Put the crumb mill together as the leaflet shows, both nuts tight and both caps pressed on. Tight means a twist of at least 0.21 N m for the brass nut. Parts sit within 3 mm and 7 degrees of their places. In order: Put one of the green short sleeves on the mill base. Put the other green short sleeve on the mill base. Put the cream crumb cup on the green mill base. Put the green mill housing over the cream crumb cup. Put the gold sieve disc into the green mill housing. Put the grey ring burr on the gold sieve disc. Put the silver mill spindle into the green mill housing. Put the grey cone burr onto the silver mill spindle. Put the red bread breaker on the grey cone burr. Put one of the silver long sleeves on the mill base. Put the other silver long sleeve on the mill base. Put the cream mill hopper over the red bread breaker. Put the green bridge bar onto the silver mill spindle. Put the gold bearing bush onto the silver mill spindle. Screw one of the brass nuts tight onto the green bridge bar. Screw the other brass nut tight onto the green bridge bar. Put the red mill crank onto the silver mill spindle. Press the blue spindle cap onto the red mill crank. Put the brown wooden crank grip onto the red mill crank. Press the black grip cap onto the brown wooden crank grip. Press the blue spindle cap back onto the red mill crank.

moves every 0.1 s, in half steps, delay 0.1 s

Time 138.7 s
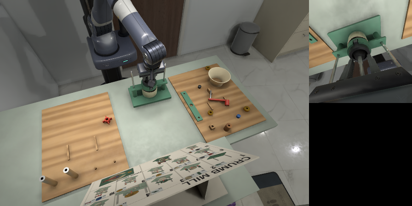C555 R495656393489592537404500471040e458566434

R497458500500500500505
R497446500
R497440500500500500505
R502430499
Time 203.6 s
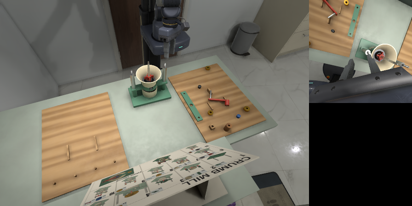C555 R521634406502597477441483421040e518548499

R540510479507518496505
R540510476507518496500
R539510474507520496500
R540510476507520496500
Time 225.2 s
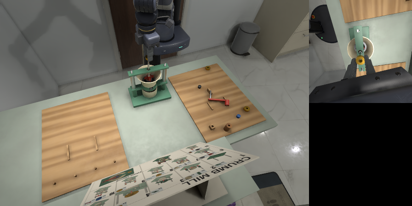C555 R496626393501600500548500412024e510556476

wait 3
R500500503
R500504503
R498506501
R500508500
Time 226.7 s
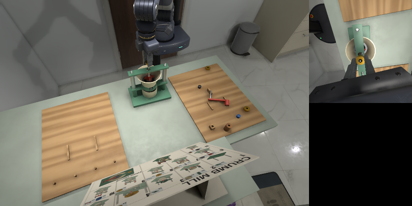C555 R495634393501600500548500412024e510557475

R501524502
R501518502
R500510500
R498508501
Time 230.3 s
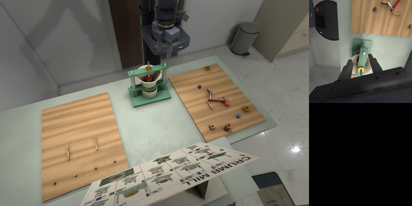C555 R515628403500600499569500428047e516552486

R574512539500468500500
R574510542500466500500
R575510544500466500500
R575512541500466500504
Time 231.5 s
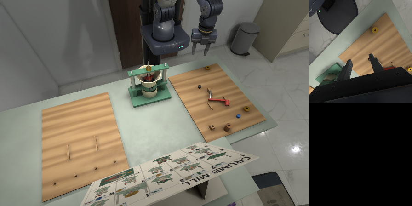C555 R564653430500600500600500499051e530550494

R560568533500468500497
R560568533500468500500
R559564531499470498500
R557560530500470497500
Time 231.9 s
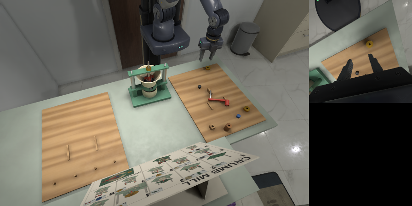C555 R576666436499600500598501521048e537552490

R542552524502478499500
R526542515500488500500
R511534506499494498500
R501530502500498497503
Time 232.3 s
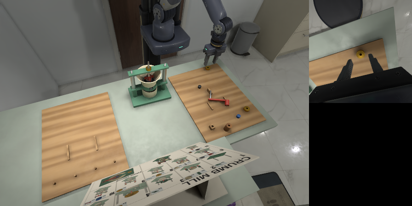C555 R584677440499600500594501535048e546557485

R497530500
R497528500500500500495
R498526501
R498522501
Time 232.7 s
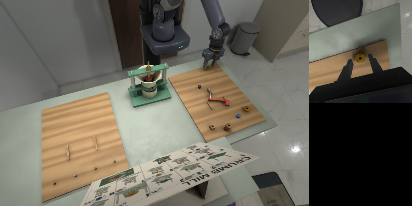C555 R584684440500600500594500535046e549559481

R498514501
R497506500
hold
R498500501
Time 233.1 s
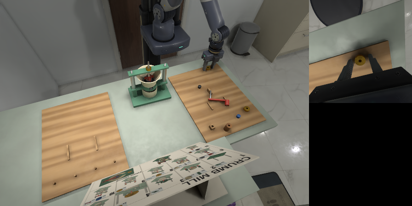C555 R584687440500600500594500535046e550561479

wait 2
R497498500500500500460
R497498500500500500460
R498500501500500500460
R498500501500500500466
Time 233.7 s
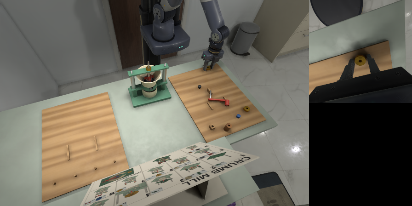C555 R584687440500600500594500535034e550561479

hold
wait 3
R498496501
R498488501
R498472501
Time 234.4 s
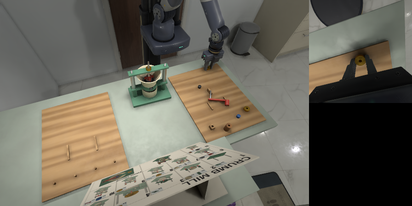C555 R584686441500600500594500535029e550560480

R497458500
R492450499500502500500
R485444497500504500500
R462444490500510500500
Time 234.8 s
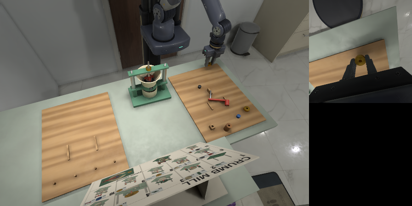C555 R583677440500600500594500534029e546557484

R442446484500516500500
R426446479500520500500
R419446477500522500500
R418448476500522500500
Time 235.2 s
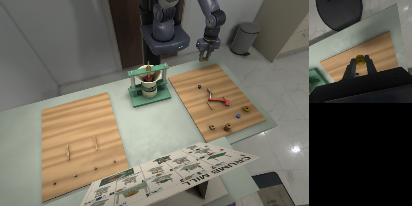C555 R570665436501600500598500522029e536552490

R417448474500524500500
R417446474500526503500
R418446476500526503500
R417444477500526500500
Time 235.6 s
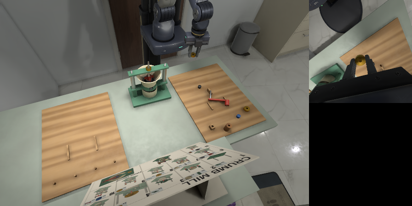C555 R552653431500600500600500503029e526549496

R417444477500524500500
R419444477500524503500
R418444476500526503500
R418452473500526500500
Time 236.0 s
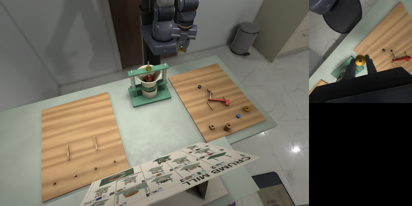C555 R534641426500600500599500484029e521547501

R419460470500524500500
R415474463501524502500
R414486458501524502500
R411492455498524501500
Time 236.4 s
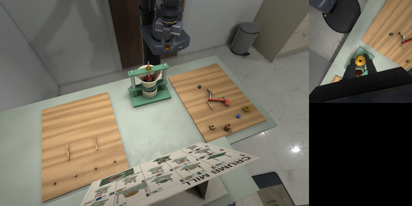C555 R516633419501600500594499465029e517548500

R411490455498522501500
R412492457501520502500
R411496458501520502500
R412496457498518501500
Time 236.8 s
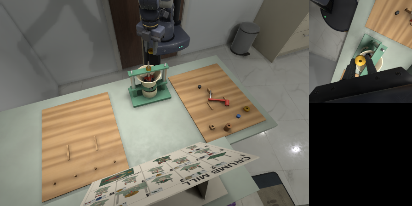C555 R496632409501600501587500450029e512550490

R418494454498516501500
R436496450498510501500
R457500444498506501500
R474502443
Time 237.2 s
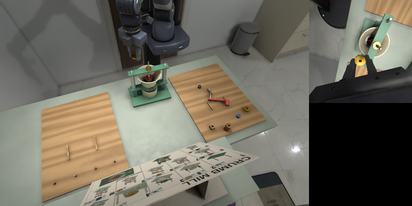C555 R479631396500600500581500441029e504557475

R484504448
R490510461
R494514478
R498516491
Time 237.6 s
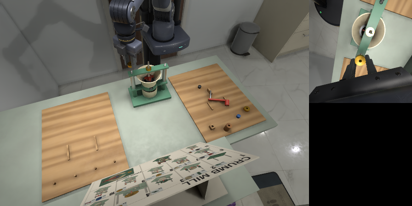C555 R476633387500600500581500441029e502562468

R500514500
R500510503
R500504503
hold
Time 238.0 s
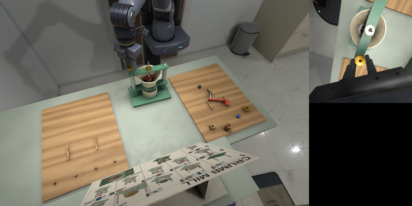C555 R476636387500600500581500441029e501563467

R501500502
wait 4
R500500503
hold
R500500503
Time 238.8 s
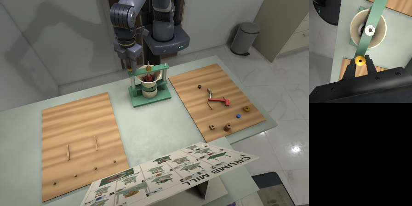C555 R476636387500600500581500441029e501563467

R500500503
R500502503
R500502503
R500502503
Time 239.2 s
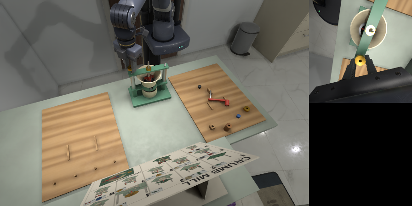C555 R476637387500600499581500441029e501563467

R501502502
R501502502
R501504502
R498504501
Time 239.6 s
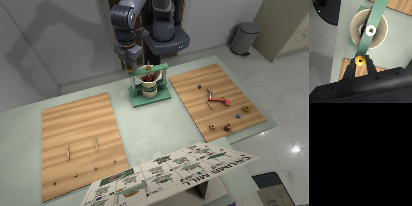C555 R476638387500600500581500441029e501563467

R498502501
R500500503
R500500503
hold
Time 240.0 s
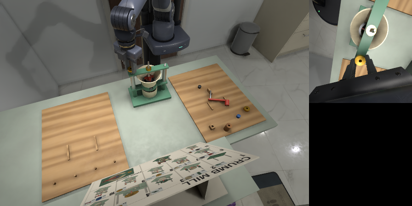C555 R476639387500600500581500441029e501563467

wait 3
R501500502
R501502502
hold
R498502501
R498504501
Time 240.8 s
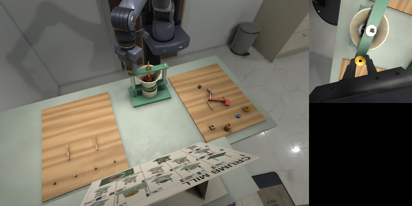C555 R476639387500600499581500441029e501563466

R501504502
hold
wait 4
R498500501
R498502501
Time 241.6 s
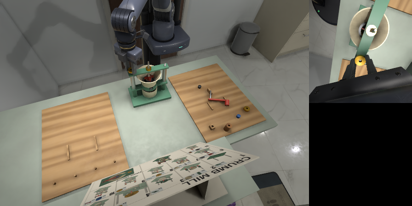C555 R476640387500600500581500441029e501563466

R500504500
R500504500
R500506500
hold
R501508502
R498508501
hold
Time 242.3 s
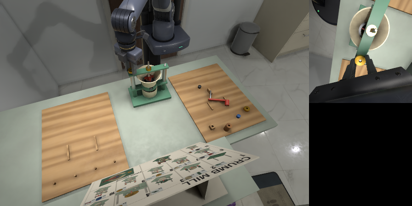C555 R476640387500600499581500441029e501563466

hold
R498506501
R498504501500502500500
R498504501500518500500
R498504501500540500500
R498504501500564500500
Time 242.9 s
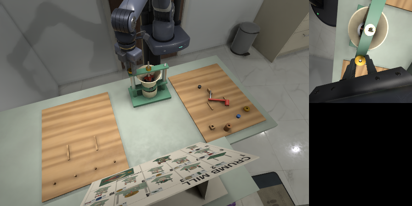C555 R476640387500600499575500433029e501563466

R500504503500582500500
R500504503500592500500
R500504503500592500500
R498504504499592498500
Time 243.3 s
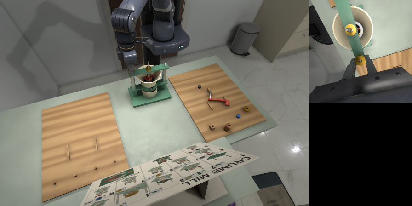C555 R476640387500600500522500402029e501563466

R500504506499592498500
R501504504500592500500
R501504504500592500500
R501504504500592500500
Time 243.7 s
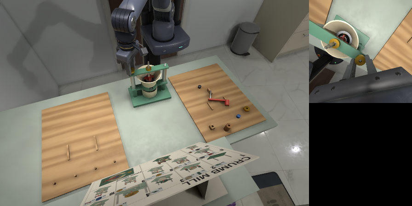C555 R476640388500600499455499411029e501563467

R501504504500592500500
R501504504500592500500
R501504504500594500500
R501502504499594498500
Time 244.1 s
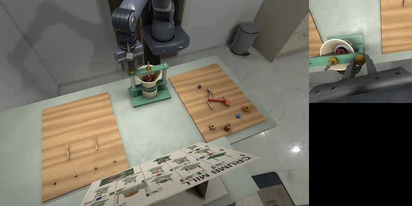C555 R476641388499600500405499469029e501563467

R503502503499592498500
R503502503502592499500
R503502503502588499500
R503502503499572498500
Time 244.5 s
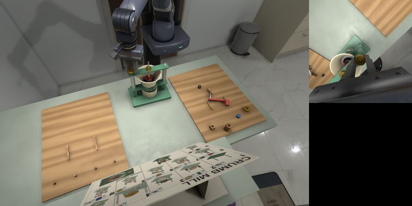C555 R477641388499600500404500529029e502563467

R503502503499554498500
R501502502502530499500
hold
hold
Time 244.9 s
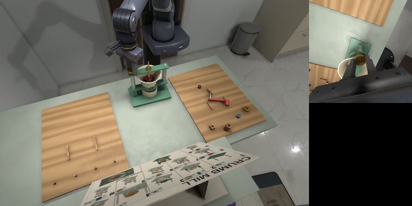C555 R477641388500600500419500559029e502563467

R503502503500518500500
R503502503499538498500
R503502503499558498500
R503502503500576500500
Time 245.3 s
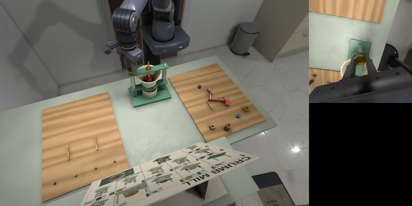C555 R477641388499600499437500578029e502563467

R501502502499582498500
R501502502499584498500
R501502502499584498500
R501502502499584498500
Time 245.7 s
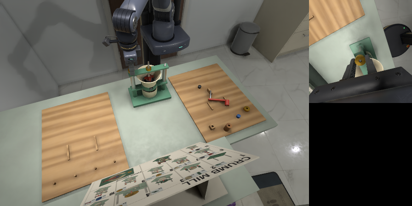C555 R477641388499600499487500599029e502563467

R501502502499584498500
R501502502499584498500
R501502502499584498500
R501502502500582500500
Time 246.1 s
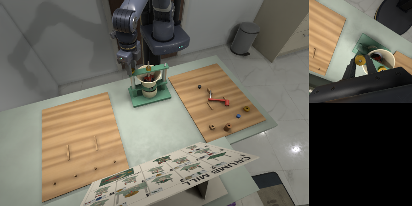C555 R477641387500600499549501587029e502563467

R501502502500584500500
R501502502499586498500
R498502501499586498500
R498502501500580500500
